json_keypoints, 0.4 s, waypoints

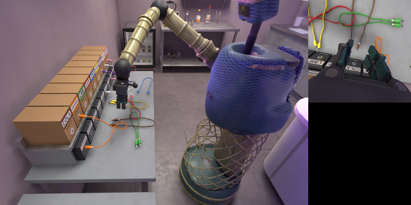R 742 -13 1034, 12 -2 -99, 19 98 1, 44. Base. Camera 675 779 1637, -12 -78 -61, -99 15 1
{"arm": {"points": [727.6, -10.7, 1152.7, 736.2, -44.0, 1033.4, 748.3, 18.8, 1033.9]}, "base": [0.0, 0.0, 0.000]}

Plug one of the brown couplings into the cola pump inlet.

{"arm": {"points": [774.9, -11.6, 1037.3, 780.8, -45.5, 918.0, 794.6, 16.9, 918.1]}, "base": [-0.1, 0.0, 0.000]}
